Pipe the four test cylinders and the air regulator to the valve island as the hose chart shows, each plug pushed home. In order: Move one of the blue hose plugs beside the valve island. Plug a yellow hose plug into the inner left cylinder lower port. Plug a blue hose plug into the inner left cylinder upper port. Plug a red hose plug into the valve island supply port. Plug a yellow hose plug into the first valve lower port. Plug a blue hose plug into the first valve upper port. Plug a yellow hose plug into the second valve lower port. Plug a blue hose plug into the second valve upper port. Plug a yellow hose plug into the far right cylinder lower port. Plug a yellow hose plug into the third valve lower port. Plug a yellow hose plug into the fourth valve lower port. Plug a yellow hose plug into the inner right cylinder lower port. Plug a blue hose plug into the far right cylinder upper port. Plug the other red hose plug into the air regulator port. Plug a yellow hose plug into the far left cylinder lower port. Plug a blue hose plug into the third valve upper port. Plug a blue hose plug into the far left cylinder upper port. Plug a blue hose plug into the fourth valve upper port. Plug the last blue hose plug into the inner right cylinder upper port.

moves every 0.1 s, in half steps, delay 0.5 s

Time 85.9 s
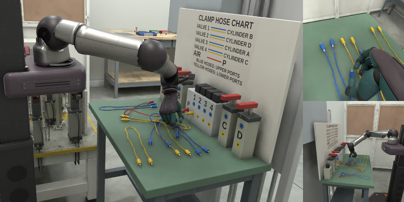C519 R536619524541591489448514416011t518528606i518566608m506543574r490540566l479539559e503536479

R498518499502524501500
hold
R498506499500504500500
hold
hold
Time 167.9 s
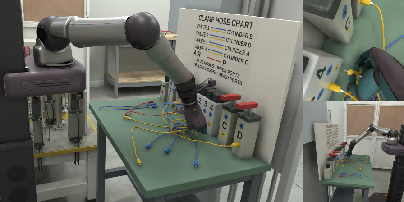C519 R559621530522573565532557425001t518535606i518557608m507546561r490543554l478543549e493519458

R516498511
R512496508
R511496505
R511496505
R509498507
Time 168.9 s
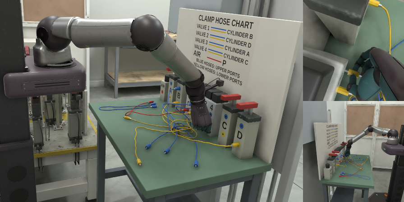C519 R563621532515577562528557423002t518535605i518557608m507546562r490543555l477543550e496521463

R501496502500502500500t505525483i506477482
R501496504497508503500t504525483
R503494505495514509500
R506494508495514509500
R510494509
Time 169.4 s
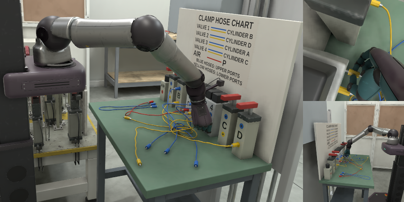C519 R564621532515577562528557423001t517535605i519557607m507545562r490543555l478542550e496521464

R516494511
R520494512
R523492513
R527492514
hold
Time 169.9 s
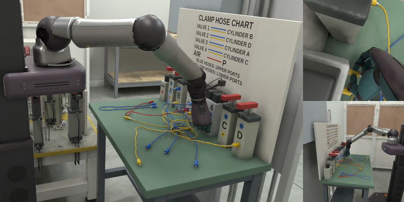C519 R564621533515579560520557420000t517536605i519557607m507545562r490543555l478542550e497521466

hold
R514492510
hold
R514492510
hold
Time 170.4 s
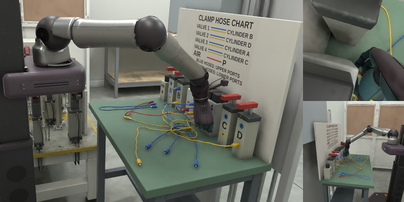C519 R566621534515579559518557420000t514537605i518558607m507545562r490543555l478542550e499522469

R510492509t505515492i503484491
R503492505t501503499i501496499
R495492503t500498500i500501500
Rt500496500i499502499
R494494500t501493502i499505499m500500502r500499501l500499501
R493490496t503493502i499505499m500499506r500499502l501497503
R487480486498502499500t504496501i500504499m500498507r500498506l500499504
R478468473497506497500i500502500m500499507r500499504l501499503
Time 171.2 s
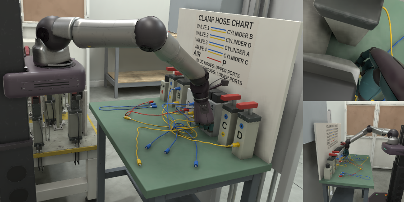C519 R567621534516579559518557420001t512536605i518560608m507545562r490543555l478542550e499522469

R462458458490512493500t502500500i500500501m500500506r500498506l501500506
R432458446478522488500r500499505e476424483
R404466436466534482500r500499505e479416500
R387482423455548477500r500500502
R383492413447558475500r500500501l500500501
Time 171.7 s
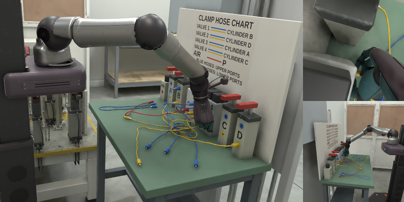C519 R565618532517579559518556419011t516529606i518566607m507543570r490541560l478540554e497519467

R385500406442564478500
R389504400440570483500
R389506399445576489500e527522553
R389508399455584496500
R390508397471590500500
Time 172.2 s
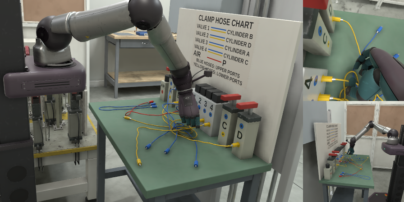C519 R550613520535586537505538408011t517529606i517566608m507543574r490540566l479539559e494506466

R390508397482594503500
R390510397493596504500e481524433
R391512399497596503500e471520417
R395518400499592502500e463520411
R404526411499582502500e460526412
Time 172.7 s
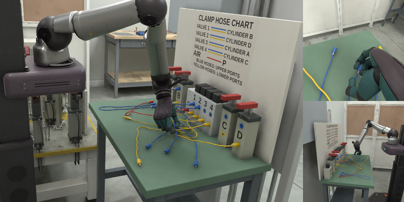C519 R526614496546586479453504412011t517529606i517566608m507543574r490540566l479539560e498506476

R426538432499566502500e469532431
R449542453500550500500e480536453
R472540475500530500500e492532475
R486528490500516500500
hold
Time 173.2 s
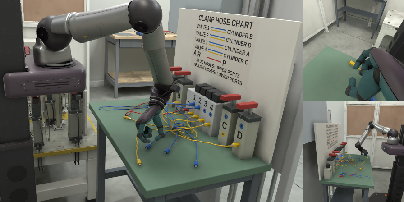C519 R506617476525586455412501452011t517529606i517566608m507543574r490540566l479539560e494509464

R496506499
hold
hold
hold
R498502499
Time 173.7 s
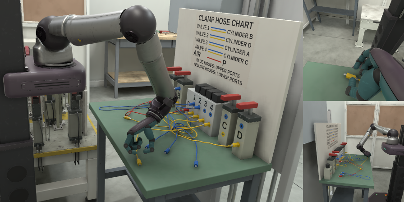C519 R498624469511586450402500479011t517529606i517566608m507543574r490540566l479539560e490515455

R497508497
R496518493500502500500
R494526490
R496530493502502501500
R495530495
R496524499
R498516499
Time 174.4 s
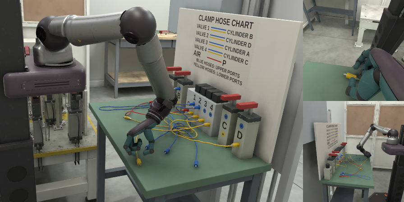C519 R497625468511586450402500479011t517529606i517566608m507543574r490540566l479539560e490516454

hold
R498502499
hold
hold
Rm499500501
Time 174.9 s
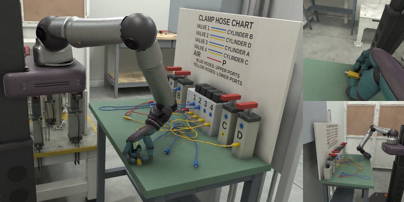C519 R497631467510586450402500480011t517529606i517566608m507543574r490540566l479539560e491520454

Rt501505501i501495500
Rm500500501
Rt500504500i500495500
Ri500495500
Ri500495500
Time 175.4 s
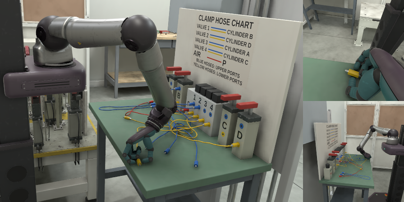C519 R497632467510586450402500480011t517529606i517566608m507543574r490540566l479539560e491521454

Rt500497499i500499499
Rt501508495i502491494m500500498r500500499l500500499
Rt503519488i504482487m500500497r500500497l501500497
Rt504526484i505478483m500500497
Ri505479484m500500497r500500497
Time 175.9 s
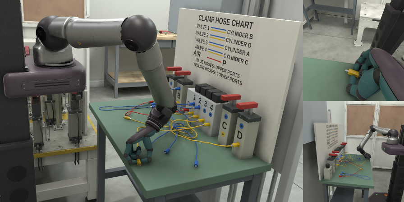C519 R497632467510586450402500480003t517533607i518560609m506543574r490540566l479539560e491521454

R498496501i505477484m500500497r500500497l501500498
R498490501t502520488i504480487m500500497l500500498
R499474502500494500500t502515491i504483490m500500497r500500497l500500498
R501454502500486500500t501511494i502487493m500500497r500500497l500500498
R518440511500470500500i503488493m500500497l500501498e497448512
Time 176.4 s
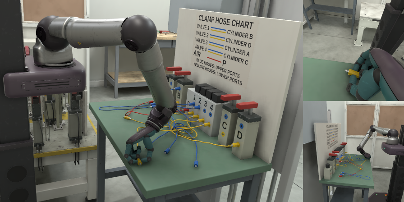C519 R497632467510586450402500480001t518535605i519557607m507543572r490540564l479539557e491521454

R543434524500452500500m500500497r500501497l500501498e507448529
R572442539498434499500e518454549
R594454551498422499500t505512493m500501498l500501498e525462561
R608470559498416499500t506513492i495489493r500501499
R613478563500412500500t506512493i494490494m500501499l500501499
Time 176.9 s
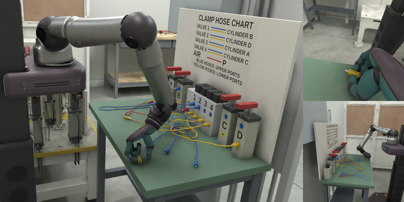C519 R497627467512586451403500476000t517535606i524557608m507543566r490540559l479539554e490516455

R615482563501410498500t506515491i497487491r499502499
R616484561501410498500t504518489i502484489
R616484561502410499500t504520487i502481487e504476530
R618486562504410499500t504522485i504480485r500501500e498476514
R618486562510410501500t504525483i505478483
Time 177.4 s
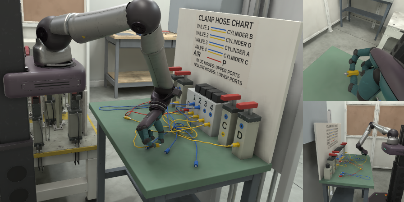C519 R512618475531586460422500438000t515535606i524556607m507544563r490541557l478541551e493509463

R618488560516412502500t504525482i506477482
R616496559520416503500
R612508558521424506500t503525483
R600520553519438507500e501524482
R579532543513456506500
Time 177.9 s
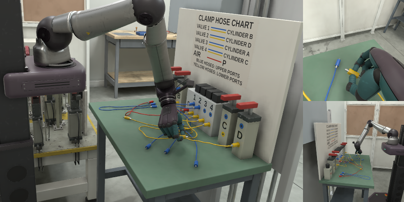C519 R540615490549587491479501402001t519535605i519557607m507545563r490543556l478542551e496503472

R555534532510472503500
R534528520
R518518511
Rt502523484i505478483
Rt501519488i504481487m500501499r500501499l500501499
